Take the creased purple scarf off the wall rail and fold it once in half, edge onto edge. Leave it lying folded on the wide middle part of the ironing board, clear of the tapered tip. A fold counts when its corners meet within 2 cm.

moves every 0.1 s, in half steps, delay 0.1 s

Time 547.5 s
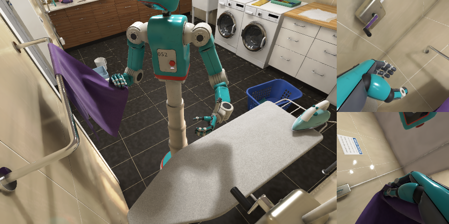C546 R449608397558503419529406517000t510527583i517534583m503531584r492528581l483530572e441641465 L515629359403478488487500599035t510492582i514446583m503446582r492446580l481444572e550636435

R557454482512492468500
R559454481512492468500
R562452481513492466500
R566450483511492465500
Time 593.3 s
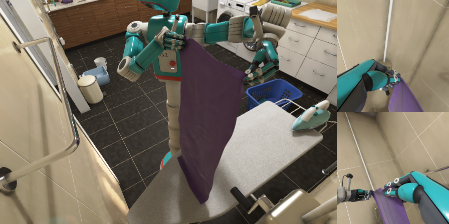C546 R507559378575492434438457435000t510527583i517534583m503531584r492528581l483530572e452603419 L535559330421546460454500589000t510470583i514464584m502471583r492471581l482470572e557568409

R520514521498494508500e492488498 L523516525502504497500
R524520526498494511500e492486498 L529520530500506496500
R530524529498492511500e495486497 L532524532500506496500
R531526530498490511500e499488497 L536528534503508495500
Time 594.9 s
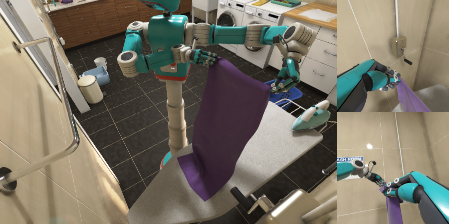C546 R536589399594518472487440421000t510527583i517534583m503531584r492528581l483530572e454598418 L566589352433572481473500596000t510470582i514464584m502471583r492471581l482470572e578583427

R532546528496474511500e515546511 L531544530504504481500
R532544528495476509500e518546513 L529542530504504481500
R532542528495476509500e519534511 L529542530506502482500
R532542528495478509500e521534512 L529542530506502482500
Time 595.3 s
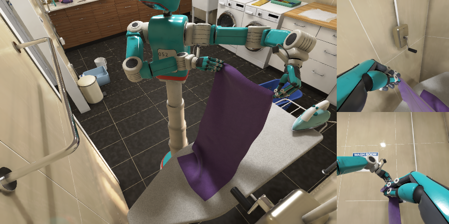C546 R544599405596524488506438422000t510527583i517534583m503531584r492528581l483530572e457607420 L574599358442580486476500597000t510470582i514464584m502471583r492471581l482470572e581586432

R532542528495480509500e524532514 L530540529506500482500
R532542528495480509500e526530515 L528540528504498481500
R532540528495480509500e527532518 L527540529503498483500
R531540527493482508500 L527540529505498484500
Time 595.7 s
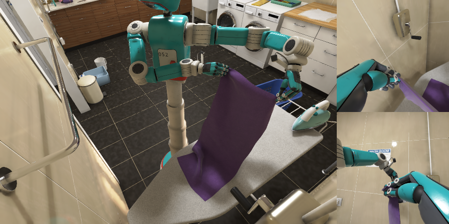C546 R551607409595530500520436426000t510527583i517534583m503531584r492528581l483530572e461612422 L580607362452587488476500597000t510470582i514464584m502471583r492471581l482470572e582588436

R531538527493482508500 L528538528505498484500
R527534525496482507500 L524534526504498486500
R523530520497486505500 L519528523503498488500
R516522516495490504500 L513520517503500490500
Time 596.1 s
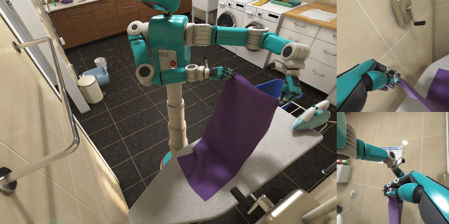C546 R558617415593536513535435433000t509527583i517534583m503531584r492528581l483530572e467619427 L587616368463592490474500597000t510470582i514464584m502471583r492471581l482470572e583591441

R509512512496494502500 L507512511501500494500
R502504508 L502504508
hold
hold
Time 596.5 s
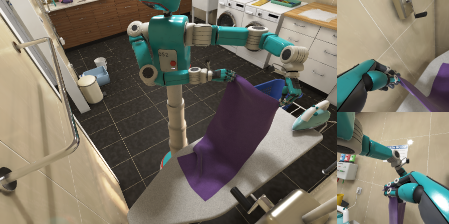C546 R561619417591537516538434435000t509527583i517534583m503531585r492528581l483530572e469620428 L590619370467594491474500597000t510470582i514464584m502471583r492471581l482470572e583592442

hold
hold
hold
hold
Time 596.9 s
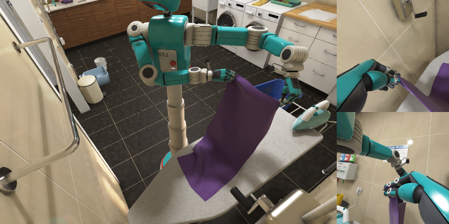C546 R561619417591537516538434435000t509527583i517534583m503531585r492528581l483530572e469620428 L590619370467594491474500597000t510470582i514464584m502471583r492471581l482470572e583592442

hold
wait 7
R500492504 L498492503
R501486505 L501486503
R504476505500498500500 L502476504
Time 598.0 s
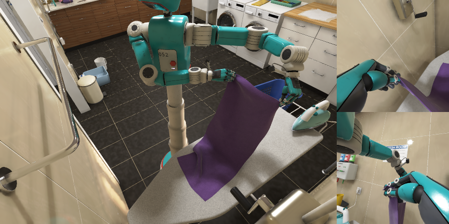C546 R561619417591537516538434435000t509527583i517534583m503531585r492528581l483530572e469619428 L590618370467594491474500597000t510470582i514464584m502471583r492471581l482470572e583592442

R507466504 L503466502501500498500
R509462505 L505462503
R508464507 L505464503
R505470507e513478494 L503472502
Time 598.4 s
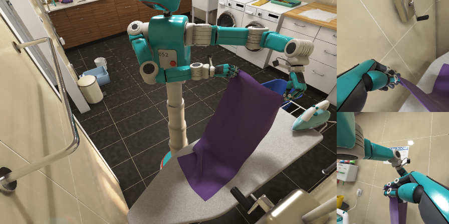C546 R563612417591537517539434435000t509527583i517534583m503531585r492528581l483530572e471611424 L591612369467594491474500597000t510470582i514464584m502471583r492471581l482470572e583590440

R503480506e510490499 L501480503
R500488504e508498502
Re505500503
L497498505
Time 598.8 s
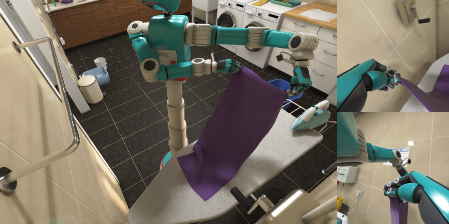C546 R564608417591537517539434435000t509527583i517534583m503532585r492528581l483530572e472610424 L592608369467594491474500597000t510470582i514464584m502471583r492471581l482470572e583589439

hold
hold
L495496504
R497488505e503492502 L495486504e499488495
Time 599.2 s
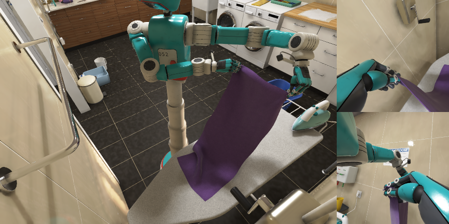C546 R564608417591537517539434435000t509527583i517534583m503532585r492528581l483530572e472610424 L592608369467594491474500597000t510470582i514464584m502471583r492471581l482470572e583589439

R497472505e503474502 L497472505e499466495
R497456505e504458500 L497456505e499448495
R497446505e504448498 L495446504e498444492
R495450504e504450498 L495450504e498450492
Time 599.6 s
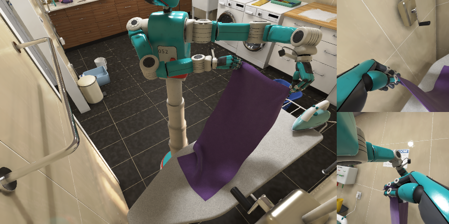C546 R564602417591537517539434435000t509527583i517534583m503532585r492528581l483530572e472602423 L592601369468594491474500597000t510470582i514464584m502471583r492471581l482470572e583580439

R496456502e504456500 L498456503e497454494
R498458503e505458503 L498458503e499454495
R497458505e505460503 L498460503e499452495
R497466505e503468506 L497466505e499450497
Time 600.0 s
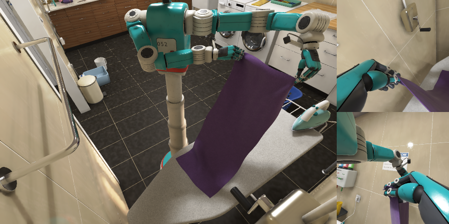C546 R564593417591537517539434435000t509527583i517534583m503532585r492528581l483530572e472595423 L592593369468594492474500597000t510470582i514464584m502471583r492471581l482470572e583573439

R497482505e506482506 Le499466497
Re505494503 L495494504
hold
hold
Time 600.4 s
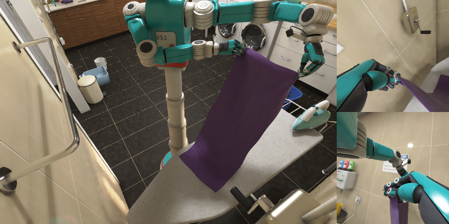C546 R564589417591537517539434435000t509527583i517534583m503532585r492528581l483530572e472590424 L592589369468594491474500597000t510470582i514464584m502471583r492471581l482470572e583565440

hold
hold
hold
hold
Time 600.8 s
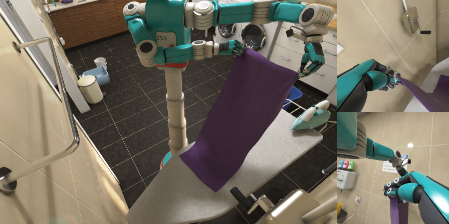C546 R564589417591537517539434435000t509527583i517534583m503532585r492528581l483530572e472590424 L592589369468594491474500597000t510470582i514464584m502471583r492471581l482470572e583565440

hold
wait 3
R497492505502500501500e504498500
R497486505e504498500
R497480505e505502503
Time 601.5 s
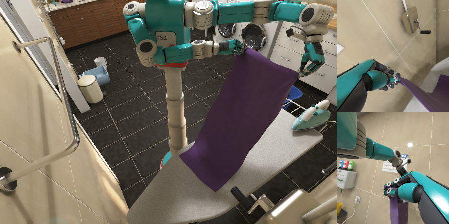C546 R564589417591537517539435435000t509527583i517534583m503532585r492528581l483530572e472590424 L592589369468594491474500597000t510470582i514464584m502471583r492471581l482470572e583565440

R494476506e506506506
R494478506e503500502 L497498505
R494484506e505490496
R497490505
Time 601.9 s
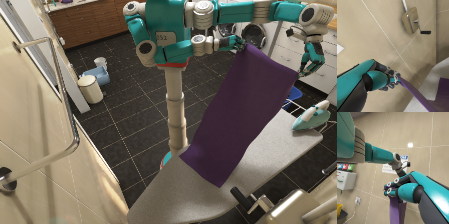C546 R564585417591538517539435435000t509527583i517534583m503532585r492528581l483530572e472591424 L592589369467594491474500597000t510470583i514464584m502471583r492471581l482470572e583565440

hold
hold
hold
hold
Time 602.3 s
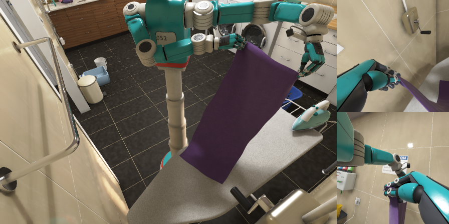C546 R564584417591538517539435435000t509527583i517534583m502532585r492528581l483530572e472590423 L592589369467594491474500597000t510470583i514464584m502471583r492471581l482470572e583565440

hold
hold
R495498504
hold
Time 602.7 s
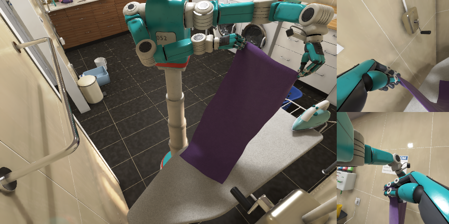C546 R564584417591538517539435435000t509527583i517534583m502532585r492528581l483530572e472590423 L592589369467594491474500597000t510470583i514464584m502471583r492471581l482470572e583565440

hold
hold
hold
hold
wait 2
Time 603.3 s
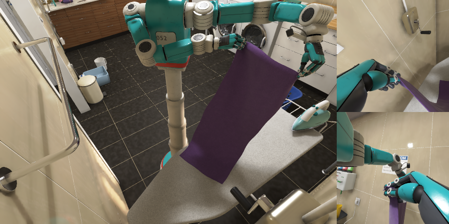C546 R564584417591538517539435435000t509527583i517534583m502532585r492528581l483530572e472590423 L592589369467594491474500597000t510470583i514464584m502471583r492471581l482470572e583565440

hold
R490496501501504498500 L488494500498498503500
R481494496502508497500 L480488495499498506500
R466492487503512495500e480502495 L467478485498500511500
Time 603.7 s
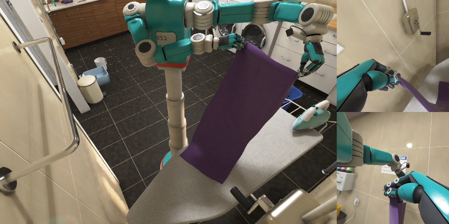C546 R563583417592537515537435434000t509527583i517534583m502532585r492528581l483530572e471590423 L591588368466594491473500596000t510470583i514464584m502471583r492471581l482470572e583565440

R454490480505516491500e467500493 L455470478495500516500
R442486473507522488500e459504495 L444464472493500519500
R434484471506526485500e457512498 L436460470492500521500
R432482470506528485500e456508500 L433456468491498523500
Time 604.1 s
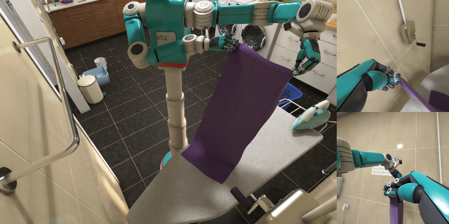C546 R551580410596528501520436426000t509527583i517534583m503532585r492528581l483530572e461592422 L579581362453587487474500596000t510470582i514464584m502471583r492471581l482470572e581567434

R432476470507528483500e459502499 L433456468493498524500
R433470468507528481500e460494498 L436456467493496524500
R433466468505528480500e463496500 L434456466491494523500
R435460469503528479500e470502504 L434456466492494521500
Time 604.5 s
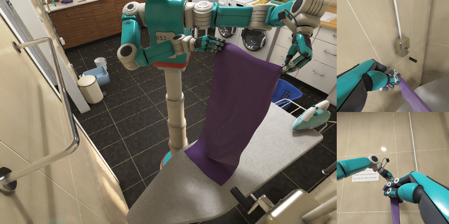C546 R538575402597517485499438422000t509527583i517534583m503532585r492528581l483530572e454591422 L567572354441579483471500596000t510470582i514464584m502471583r492471581l482470572e579567428

R434458471504528477500 L434456466492494521500
R434458471504526477500 L435458469492492521500
R436458470503526479500 L436458470492492518500
R440460472502524480500 L440458472494492515500
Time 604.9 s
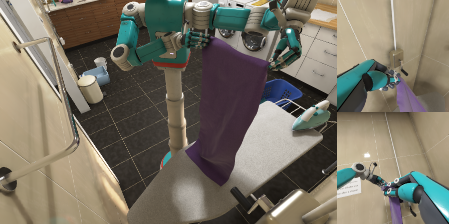C546 R523565394593501464470443423000t509527583i517534583m503531584r492528581l483530572e446592423 L552562345430567474466500594000t510470582i514464584m502471583r492471581l482470572e572567418

R443460474501520482500 L443460474495492513500
R447460476497516485500 L445462475495492513500
R449462477497516485500 L448464474496492511500
R454466480498514487500 L454466480495494509500
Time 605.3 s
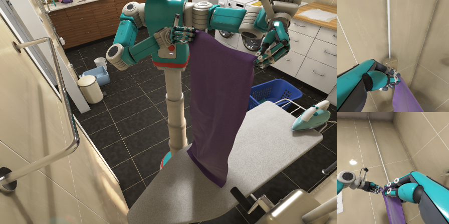C546 R513558388588491453456447428000t509527583i517534583m503531584r492528581l483530572e443592424 L541555339426560469461500592000t510470582i514464584m502471583r492471581l482470572e567565413

R462472485499512490500 L462470485496494507500
R478480494498508492500 L478478494
R495488501 L494488503
R512498511500500500500 L509498512
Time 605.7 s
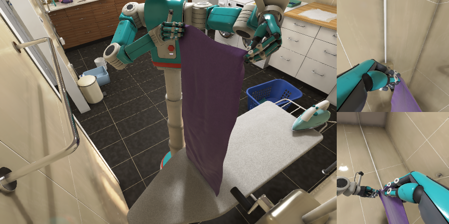C546 R506552384583484447447450432000t509527583i517534583m503531584r492528581l483530572e441590424 L535549335425556466458500591000t510470582i514464584m502471583r492471581l482470572e561562408

R521506519501496505500 L521506519501502498500
R526510522501494505500 L526512522501504494500
R526512522501494505500 L526514522501504494500
R525514521500492507500 L524514523503504495500
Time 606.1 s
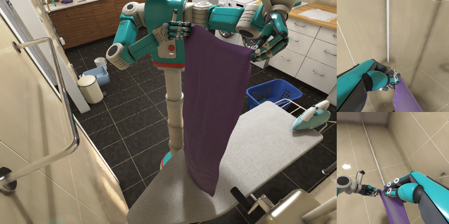C546 R512555388585488449451449429000t509527583i517534583m503531584r492528581l483530572e444591423 L541551339426559468460500592000t510470582i514464584m502471583r492471581l482470572e565563411

R523514520500490507500 L524514523503504495500
R523516520500490507500 L523516520501506494500
R524516519500490507500 L523516520501506494500
R522514518500492507500 L521514519
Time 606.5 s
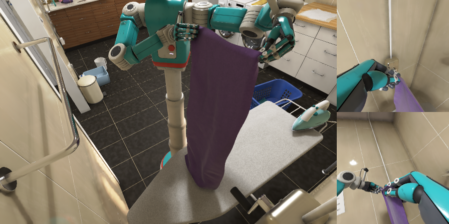C546 R517558391589492455458447426000t509527583i517534583m503531584r492528581l483530572e446591423 L546555342427562471463500593000t510470582i514464584m502471583r492471581l482470572e567564413

R518510517500492507500 L519512518502502497500
R513508514 L513508514502502497500
R506504510499496502500 L506504510
L500502507
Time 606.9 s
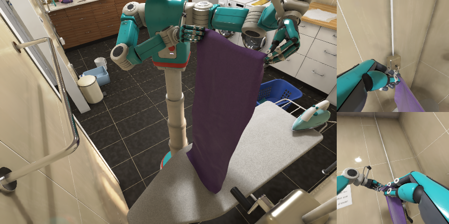C546 R522560393591496459464446424000t509527583i517534583m503531584r492528581l483530572e447591423 L550557344428564473465500594000t510470582i514464584m502471583r492471581l482470572e570565416

R497500505
hold
hold
L499498506
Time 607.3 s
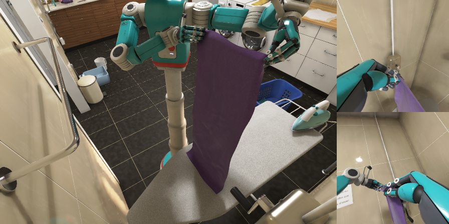C546 R522561393591496460464445424000t509527583i517534583m503531584r492528581l483530572e447592423 L550557344428564473465500594000t510470582i514464584m502471583r492471581l482470572e570566416

hold
hold
hold
hold
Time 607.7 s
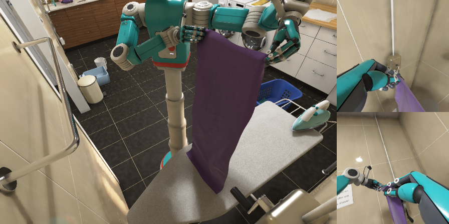C546 R522561393591496460464445424000t509527583i517534583m503531584r492528581l483530572e447592423 L550557344428564473465500594000t510470582i514464584m502471583r492471581l482470572e570566416

hold
hold
hold
hold
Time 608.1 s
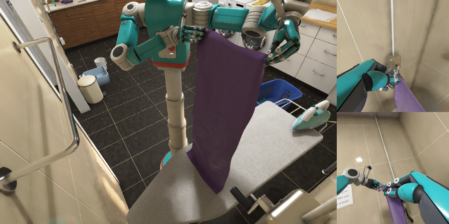C546 R522561393591496460464445424000t509527583i517534583m503531584r492528581l483530572e447592423 L550557344428564473465500594000t510470582i514464584m502471583r492471581l482470572e570566416

hold
hold
hold
hold
hold
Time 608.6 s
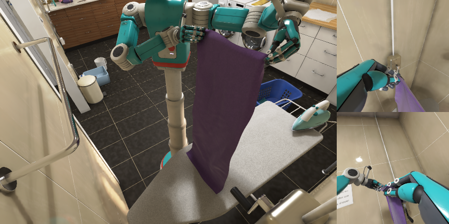C546 R522561393591496460464445424000t509527583i517534583m503531584r492528581l483530572e447592423 L550557344428564473465500594000t510470582i514464584m502471583r492471581l482470572e570566416

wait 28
R501502505501498503500 L500502507499502497500
R507506508500496504500 L507506511500502496500
R514510512499494506500 L514510515500502496500
R520516517500490507500 L521516519501502494500
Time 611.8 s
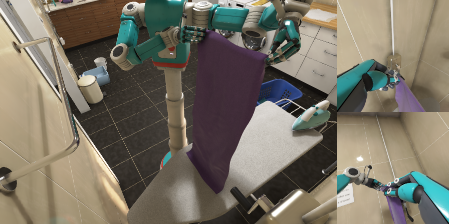C546 R523562394592498461467445424000t509527583i517534583m503531584r492528581l483530572e448591423 L552558345429565474466500594000t510470582i514464584m502471583r492471581l482470572e572566417

R527522521499488509500 L528522523502504492500
R533526524497486512500 L531526527503504490500
R534528525498484515500 L532530528503504490500
R536530526497482517500 L535532527503506490500
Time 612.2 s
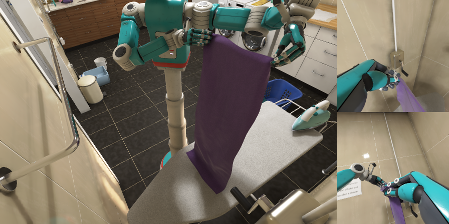C546 R529566397595504469477442422000t509527583i517534583m503531584r492528581l483530572e450592423 L557563349432569476468500595000t510470582i514464584m502471583r492471581l482470572e574567421

R536534526497480517500e512482491 L537534528504506489500
R538536527496480519500 L539536529503506488500
R540536528496480519500 L539538529503504488500
R540536528496480519500 L540538530504504486500
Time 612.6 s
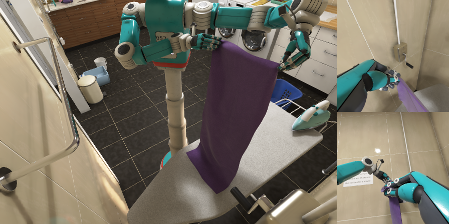C546 R539575402597518484498438421000t509527583i517534583m503532585r492528581l483530572e454589421 L567572354437576481472501596000t510470582i514464584m502471583r492471581l482470572e579568428

R540538528495482516500 L539538529504504486500
R538538527496482511500 L537536528505502484500
R536538526497482510500 L535538527505500484500
R533538526495484509500e532522512 L535538527505500484500
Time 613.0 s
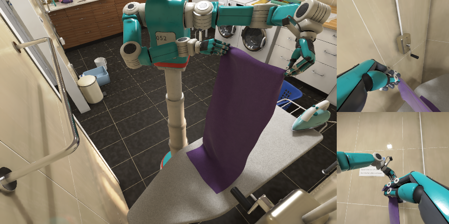C546 R548584408596527496515437424000t509527583i517534583m503532585r492528581l483530572e459590421 L576580360446582485474501597000t510470582i514464584m502471583r492471581l482470572e581567434

R533536526495484509500e533534519 L535538527506500482500
R536538526496484507500 L534536529506500482500
R536538526494484506500 L532536528506500482500
R534536525494484506500 L533536526503500483500
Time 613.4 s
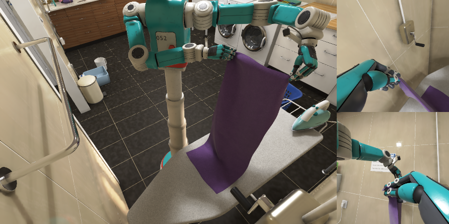C546 R555591412594532505526436428000t509527583i517534583m503532585r492528581l483530572e464596424 L584588364455588488474500597000t510470582i514464584m502471583r492471581l482470572e582566437

R531532523496486507500 L531534523502500485500
R525528521497488505500 L525528521504500486500
R516520516498490503500 L516518516503500490500
R509512512499494502500 L509512512501500494500
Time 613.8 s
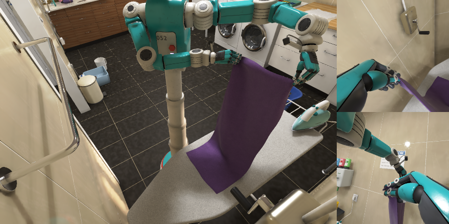C546 R563599416592537515537435434000t509527583i517534583m502532585r492528581l483530572e471600429 L592596369466593491475500597000t510470582i514464584m502471583r492471581l482470572e583564441

hold
hold
R497498505
hold
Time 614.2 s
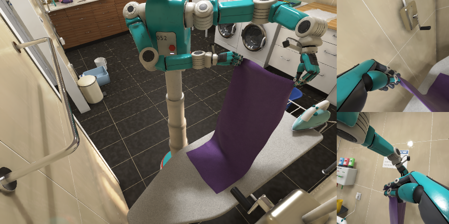C546 R564601417591537516538435435000t509527583i517534583m502532585r492528581l483530572e472601430 L593597369467594491475501597000t510470582i514464584m502471583r492471581l482470572e583564441

hold
L497500505
R497508505e505502496 L497508505e500516493
R497524505e505512491 L497524505e498530492
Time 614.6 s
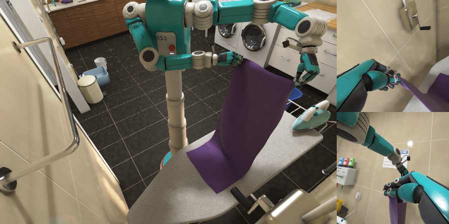C546 R564601417591537516538435434000t509527583i517534583m502532585r492528581l483530572e472601430 L593597369467594491475501597000t510470582i514464584m502471583r492471581l482470572e583564441

R498538503e505526491 L496538502e498542492
R496548502e506538497 L496550502e498546492
R496552502e505544503 L496552502e500546493
R497546505e504540500 L497544505e499542495
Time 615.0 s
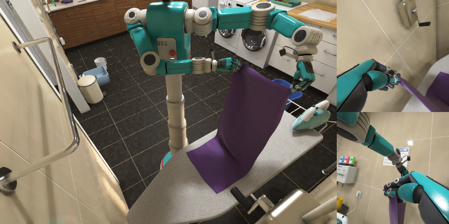C546 R564610417591537516538435434000t509527583i517534583m502532585r492528581l483530572e472608429 L593607369467594491475500597000t510470582i514464584m502471583r492471581l482470572e583574441

R496542507e505538499 L497540505e499544495
R497538505e504536498 L497538505e500544493
R497534505e504532493 L497534505e498542492
R497522505e504520489 L497524505e500538493
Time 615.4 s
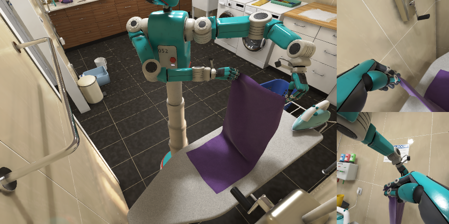C546 R564620417591537516538435434000t509527583i517534583m502532585r492528581l483530572e473616428 L593616369467594491475501597000t510470582i514464584m502471583r492471581l482470572e583582441

hold
hold
hold
hold
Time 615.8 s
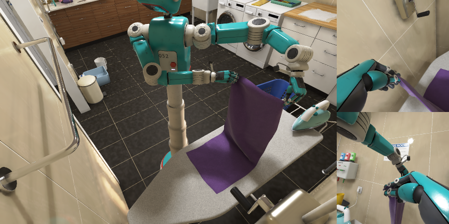C546 R564622417591537516538435434000t509527583i517534583m502532585r492528581l483530572e473617426 L593618369467594491475501597000t510470582i514464584m502471583r492471581l482470572e583584441

hold
hold
hold
hold
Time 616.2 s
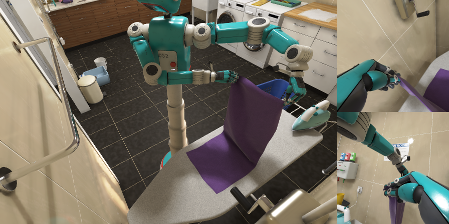C546 R564622417591537516538435434000t509527583i517534583m502532585r492528581l483530572e473617426 L593618369467594491475501597000t510470582i514464584m502471583r492471581l482470572e583584441

hold
hold
hold
hold
L502500508501498498500
